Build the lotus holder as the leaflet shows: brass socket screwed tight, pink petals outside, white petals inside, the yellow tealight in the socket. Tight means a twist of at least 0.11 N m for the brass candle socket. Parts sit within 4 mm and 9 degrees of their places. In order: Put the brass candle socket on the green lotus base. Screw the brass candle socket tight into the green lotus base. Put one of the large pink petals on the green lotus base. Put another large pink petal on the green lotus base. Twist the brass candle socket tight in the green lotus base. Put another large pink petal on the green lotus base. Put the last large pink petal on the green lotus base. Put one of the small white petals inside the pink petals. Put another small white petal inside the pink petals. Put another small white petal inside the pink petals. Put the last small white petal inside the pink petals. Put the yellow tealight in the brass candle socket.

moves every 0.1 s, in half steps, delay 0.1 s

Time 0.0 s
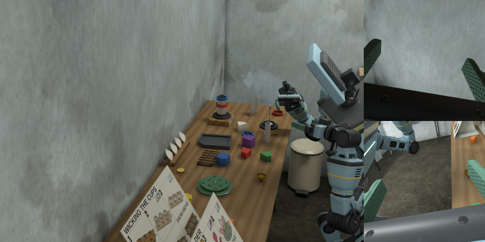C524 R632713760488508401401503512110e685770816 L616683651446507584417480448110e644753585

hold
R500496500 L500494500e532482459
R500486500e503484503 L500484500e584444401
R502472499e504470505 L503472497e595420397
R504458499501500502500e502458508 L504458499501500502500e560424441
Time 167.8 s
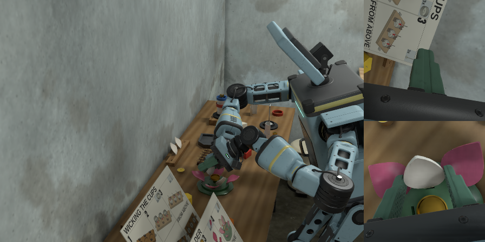C524 R524756688467578553585500553051e559682728 L509692579419557513443418508000e602676514

R500500500
hold
R500502500
R502504500498500502500
R502506500
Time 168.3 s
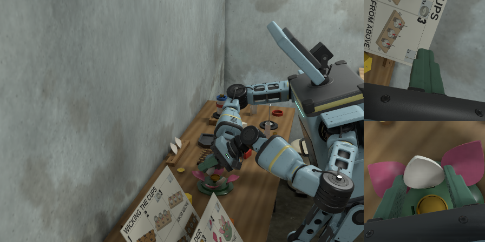C524 R524757688467578552585501553051e559682728 L509692579419557513443418508000e602676514

R500506502
R500506500
R500506500
hold
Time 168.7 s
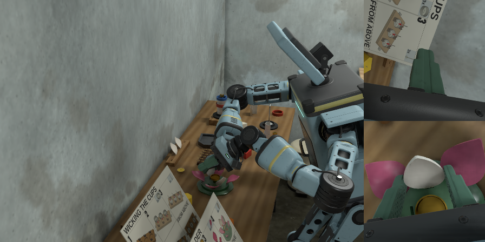C524 R524758688467578552585501553051e559683729 L509692579419557513443418508000e602676514

R500504500
R500506500
R500510500
R500512500e500500494
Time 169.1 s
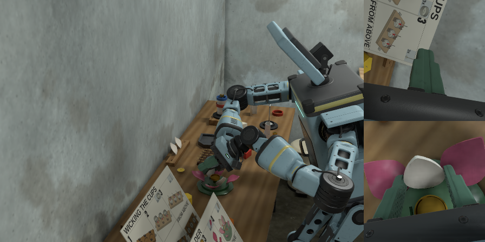C524 R524759688466578552585501553051e559684728 L509692579419557513443418508000e602676514

R500512500
R500510500
R500512500
R500510500
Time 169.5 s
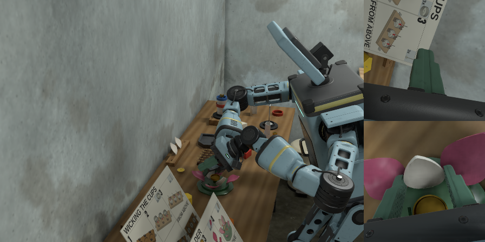C524 R524762688467578552585501553051e560684727 L509692579419557513443418508000e603676514

R500508500
R500500500
hold
hold
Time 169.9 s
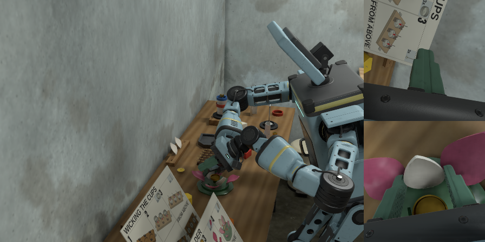C524 R524762688467578552585501553051e559684727 L509692579419557513443418508000e602676514

hold
hold
hold
R500500500500500500515
R500500500500500500506
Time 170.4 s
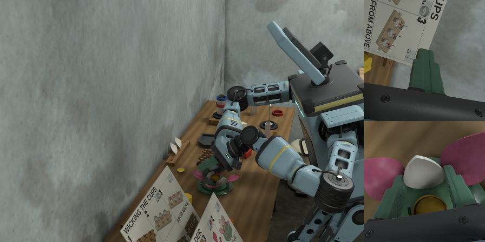C524 R524762688467578552585501553054e559684727 L509692579419557513443418508000e602676514

hold
hold
R500498498
R506488492
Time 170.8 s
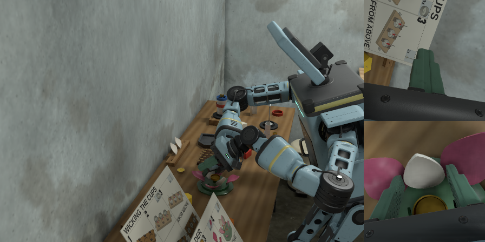C524 R524761688467578552585501553057e560684727 L509692579419557513443418508000e602676514

R509472488
R510446492500494500500
R502424508500488498500
R488414545498482498500
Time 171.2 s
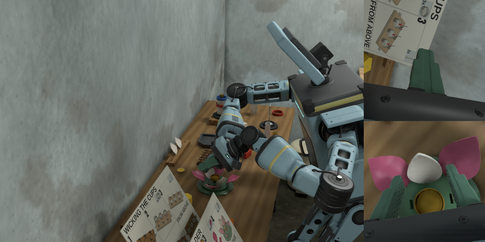C524 R526750687464579551582501557057e559678730 L509692579419557513443418508000e603676514

R474418579496476496504
R465428598496474496500e536436612
R461444608498472498500e547446612
R460466614500472498500e557466609
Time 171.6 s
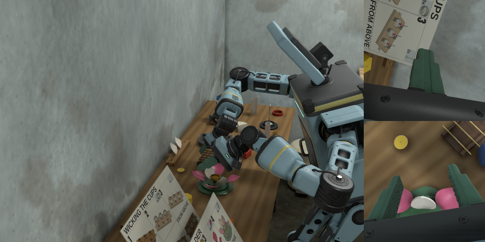C524 R518734710457581540568500573061e566664753 L509692579419557513443418508000e603676514

R460482618500472500500e565482603
R458494620498474500500e569494595
R458502622498474500500e570502585
R458510622500472500500e568508573
